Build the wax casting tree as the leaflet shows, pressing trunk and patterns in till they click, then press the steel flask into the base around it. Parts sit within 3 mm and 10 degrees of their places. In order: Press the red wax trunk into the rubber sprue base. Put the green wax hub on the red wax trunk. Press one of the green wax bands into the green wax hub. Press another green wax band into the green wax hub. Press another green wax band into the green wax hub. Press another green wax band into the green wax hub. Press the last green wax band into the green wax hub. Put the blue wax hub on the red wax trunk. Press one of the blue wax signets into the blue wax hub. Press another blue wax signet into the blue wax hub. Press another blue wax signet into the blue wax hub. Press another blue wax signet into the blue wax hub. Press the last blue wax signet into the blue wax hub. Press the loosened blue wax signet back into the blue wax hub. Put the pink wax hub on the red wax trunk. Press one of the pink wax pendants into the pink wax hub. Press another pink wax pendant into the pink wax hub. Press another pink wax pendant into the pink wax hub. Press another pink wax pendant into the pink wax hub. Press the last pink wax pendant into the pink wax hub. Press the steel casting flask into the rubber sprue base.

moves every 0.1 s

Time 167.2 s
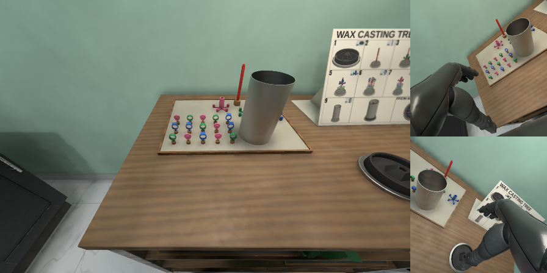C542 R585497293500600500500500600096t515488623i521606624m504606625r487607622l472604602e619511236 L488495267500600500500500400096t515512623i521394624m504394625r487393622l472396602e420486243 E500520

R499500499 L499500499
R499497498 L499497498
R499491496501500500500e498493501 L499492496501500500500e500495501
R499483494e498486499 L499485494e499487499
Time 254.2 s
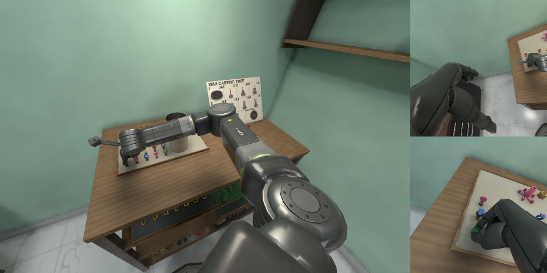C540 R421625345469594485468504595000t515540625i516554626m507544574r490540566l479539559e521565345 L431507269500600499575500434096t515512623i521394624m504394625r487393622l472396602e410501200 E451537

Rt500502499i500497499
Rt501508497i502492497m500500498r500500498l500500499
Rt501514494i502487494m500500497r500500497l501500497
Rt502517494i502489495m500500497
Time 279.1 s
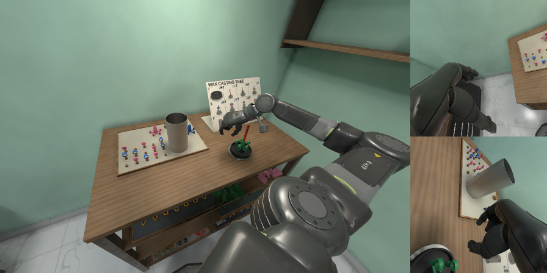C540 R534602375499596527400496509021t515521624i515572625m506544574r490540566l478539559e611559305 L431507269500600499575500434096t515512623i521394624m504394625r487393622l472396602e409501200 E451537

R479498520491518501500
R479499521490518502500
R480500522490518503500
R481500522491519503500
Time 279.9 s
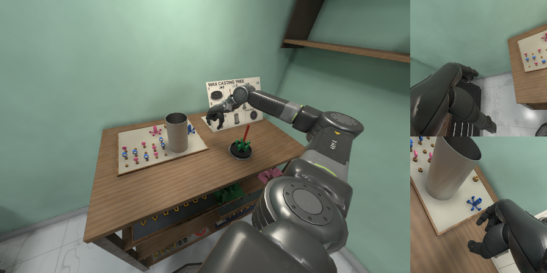C540 R518603392498600501417498556021t515521624i515572625m506544574r490540566l478539559e597557324 L431507269500600499575500434096t515512623i521394624m504394625r487393622l472396602e409501200 E451537

R481503520492518506500
R481503520493518506500
R480504519493518507500
R480505518494519507500
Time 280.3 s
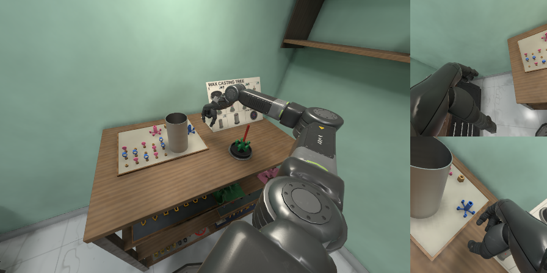C540 R510604400489599492433499574021t515521624i515572625m506544574r490540566l478539559e589557330 L431507269500600499575500434096t515512623i521394624m504394625r487393622l472396602e409501200 E451537

R480505518494519508500
R480505517495518508500
R480506516495518509500
R479507514496518508500
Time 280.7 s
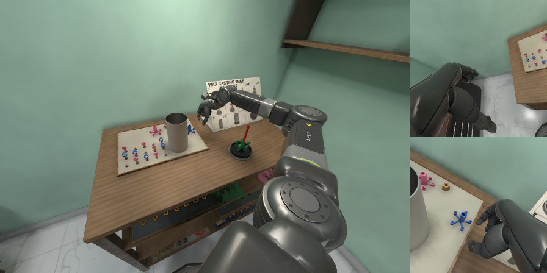C540 R502606407475596488454499589021t515521624i515572625m506544574r490540566l478539559e582558335 L431507269500600499575500434096t515512623i521394624m504394625r487393622l472396602e409501200 E451537

R478508512496518509500
R477508511497518509500
R479510509497518509500
R479511507498517509500
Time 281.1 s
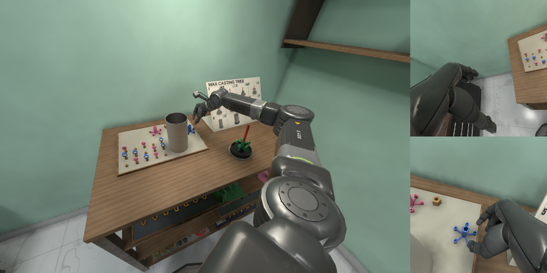C540 R493610412462592491476500597021t515521624i515572625m506544574r490540566l478539559e576560338 L431507269500600499575500434096t515512623i521394624m504394625r487393622l472396602e409501200 E451537

R484513504499514508500e484503508
R491515501500509505500
R497512499500505503500
R499506498
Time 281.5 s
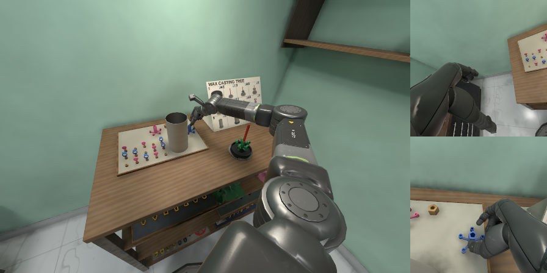C540 R488615414454588496490500600021t515521624i515572625m506544574r490540566l478539559e574561340 L431507269500600499575500434096t515512623i521394624m504394625r487393622l472396602e409501200 E451537

hold
R500500498
hold
hold
R500505498
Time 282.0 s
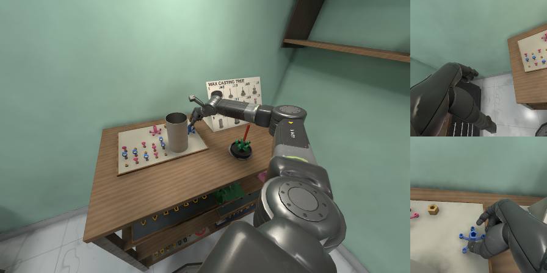C540 R488616414453588496491500600021t515521624i515572625m506544574r490540566l478539559e574561340 L431507269500600499575500434096t515512623i521394624m504394625r487393622l472396602e409501200 E451537

R500511498
R500515498
R500513499
R500508498
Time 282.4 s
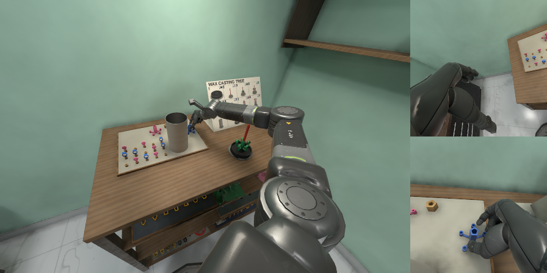C540 R488621414453588496490500600021t515521624i515572625m506544574r490540566l478539559e573562340 L431507269500600499575500434096t515512623i521394624m504394625r487393622l472396602e409501200 E451537

R500503498
hold
R501500498500500499500t500504500i500498500
Rt500506500i500496500
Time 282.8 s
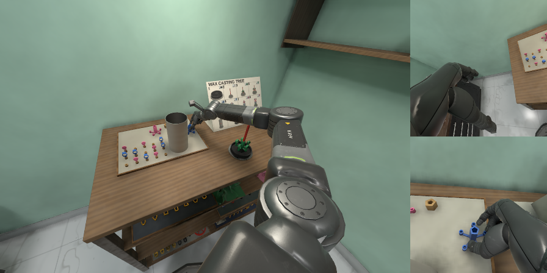C540 R488622414453588496491500600021t515522624i515572625m506544574r490540566l478539559e573562340 L431507269500600499575500434096t515512623i521394624m504394625r487393622l472396602e409501200 E451537

R500499498
Rt500505500i500496500
Rt500504500i500496500
Rt500504500i500496500
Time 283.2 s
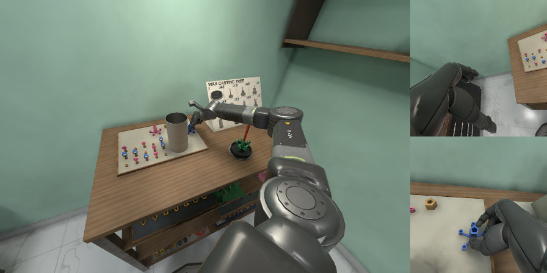C540 R488622414454589496491500600011t515529624i515567625m506544574r490540566l478539559e572562340 L431507269500600499575500434096t515512623i521394624m504394625r487393622l472396602e409501200 E451537

Rt500504500i500496500
Rt500504500i500496500
Rt499504500i500496500
Rt499504500i500496500
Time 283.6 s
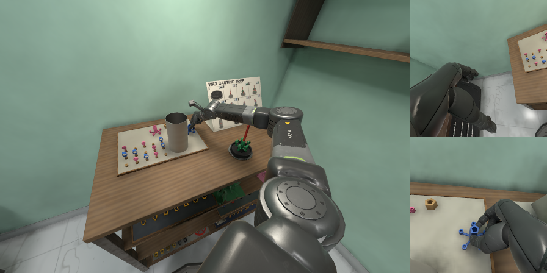C540 R488622414454589495491500600005t515533625i515563625m506544574r490540566l478539559e572562340 L431507269500600499575500434096t515512623i521394624m504394625r487393622l472396602e409501200 E451537

R500498498t500501500i500499500
R500493498t501505498i501495498m500500499
R500488498t501509497i501491497m500500497r500500497l501500497
R500485499t501510497
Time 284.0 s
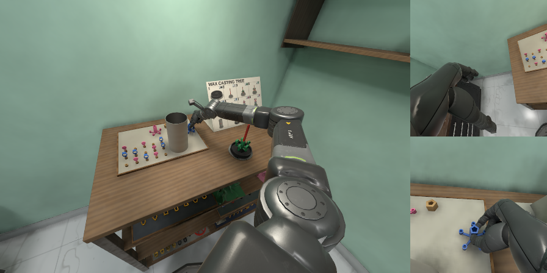C540 R488620414454589495490500600003t515535624i515561625m507544573r490540565l479539559e573562340 L431507269500600499575500434096t515512623i521394624m504394625r487393622l472396602e409501200 E451537

R501486499i501491497m500500497r500500497
R501491498t501510497m500500497r500500497l500500498
Ri502490497m500500497l500500498
R500499498m500500497r500500497l500501498
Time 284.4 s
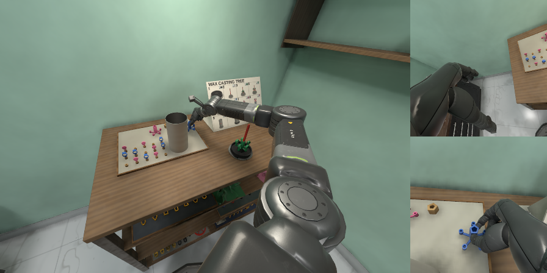C540 R488616414454589496491500600002t515535624i516561625m507544569r491540561l479540555e574561340 L431507269500600499575500434096t515512623i521394624m504394625r487393622l472396602e409501200 E451537

Rt501511496m500500497r500500497l500501498
Ri501490497m500500497l500501498
Ri501489497m500500497r499501498l500501498
R500498498m500500497l500501498
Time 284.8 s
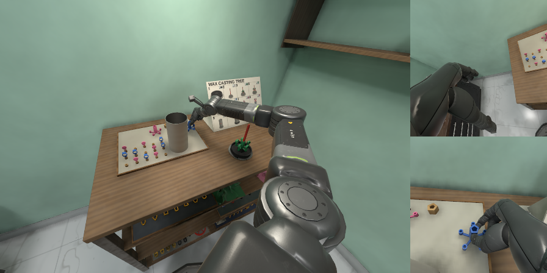C540 R488616414454589495491500600002t515536624i515561625m507544565r490540558l479541553e573561340 L431507269500600499575500434096t515512623i521394624m504394625r487393622l472396602e409501200 E451537

R502493497t501511497i502488496m500501498r500501499
R505487495r500501499
R515482490t501512496i502487495
R525479484t501513496i502488496r500501499
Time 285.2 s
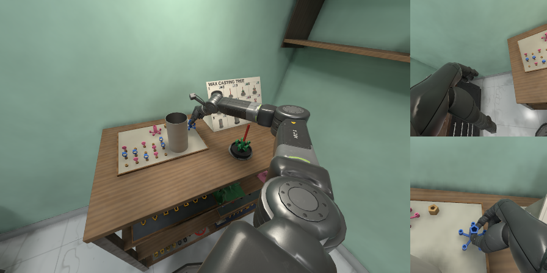C540 R490612412454589496491500600002t515535624i516560625m507545563r490542557l478542551e576560338 L431507269500600499575499434096t515512623i521394624m504394625r487393622l472396602e409501200 E451537

R536476479t502514495i502488496r500501499
R541474476500499500500
R543471476t502516495i503486495
R543469476500498500500i503485495r499501500
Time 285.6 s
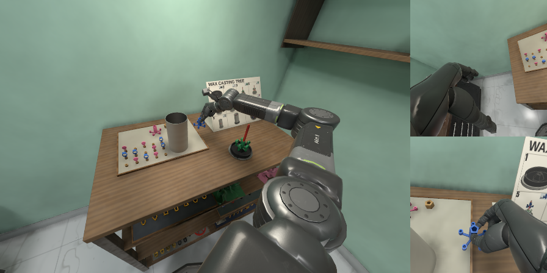C540 R505602405454589496490499600002t516536624i516560625m507545563r490542556l478542551e591557329 L431507269500600499575499434096t515512623i521394624m504394625r487393622l472396602e409501200 E451537

R543468477
R542468479499497501500e526500474
R542467480e522502475
R542467480500497500500e519505477
